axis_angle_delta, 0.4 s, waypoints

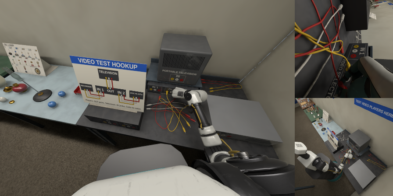R 533 -314 47, 63 -22 -75, 34 94 0, 0, tips 15 35 124, 16 58 126, 7 44 67, -10 40 59, -21 40 54. Base. Head -9 52. Camera 77 -16 661, 59 -9 -80, -15 -99 0

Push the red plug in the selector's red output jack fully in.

position: 0.5 -0.1 0.2; gripper: 0.0; thumb: 0.2 1.7 -0.6; index: 0.3 -1.7 -0.7; middle: 0.0 0.0 -0.4; ring: 0.0 0.1 -0.2; little: 0.0 0.0 -0.3
